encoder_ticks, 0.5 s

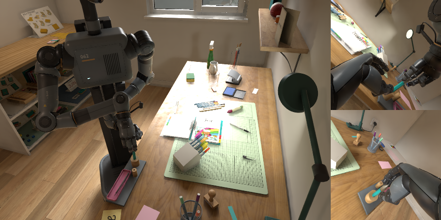R joints 33 22 -77 117 -6 -101 90, 414 54 134, 8 -1 -100, 99 -9 8, 26, tips 17 26 124, 25 68 125, 6 68 125, -13 40 66. L joints -31 11 -61 105 69 85 10, 310 63 94, 100 -10 0, -10 -100 -1, 40, tips 17 -18 124, 26 -75 124, 6 -75 124, -13 -40 66. Torso joints 689. Base. Camera 1155 15 863, -78 22 -59, 30 95 -5
2420,2299,1171,3382,1980,898,3072,26,17,26,124,25,68,125,6,68,125,-13,40,66,1697,2169,1353,3243,2838,3019,2160,40,17,-18,124,26,-75,124,6,-75,124,-13,-40,66,689,0,0,2048

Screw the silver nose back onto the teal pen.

2558,2547,1167,3477,2345,1378,2557,26,17,25,124,26,68,125,6,68,125,-13,40,66,1697,2169,1354,3242,2839,3018,2162,40,17,-18,123,26,-75,124,6,-74,124,-13,-40,67,690,0,0,2048
